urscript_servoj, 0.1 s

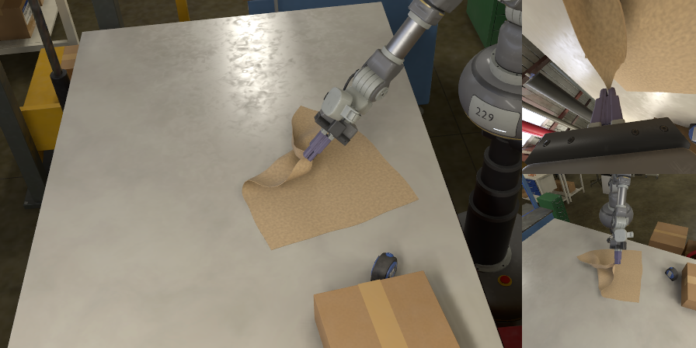R joints 8 46 -13 96 -11 -11 -33, 686 -220 128, 70 -29 -65, -27 74 -62, 2. Torso joints 301. Camera 1635 591 1279, -50 -52 -69, -66 74 -8
servoj([0.1359, 0.8090, -0.2313, 1.6792, -0.1946, -0.1916, -0.5734])
rq_move(250)
set_torso([0.301])

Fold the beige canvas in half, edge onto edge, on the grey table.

servoj([0.1237, 0.8188, -0.2358, 1.6879, -0.2017, -0.2140, -0.5837])
rq_move(255)
